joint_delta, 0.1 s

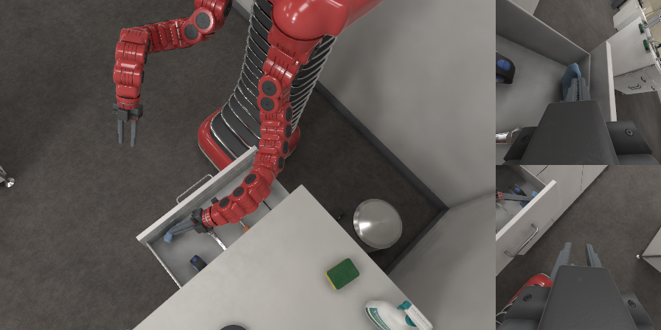R joints -23 13 30 28 71 -35 12, 639 1 277, 46 32 -83, 57 -82 0, 29. L joints 13 8 17 18 75 -22 -2, 692 302 105, 74 -37 -56, 14 -73 67, 2. Torso joints 637. Camera 739 561 1395, -29 -21 -93, -75 66 9

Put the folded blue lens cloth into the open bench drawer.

L503500498498502501491498
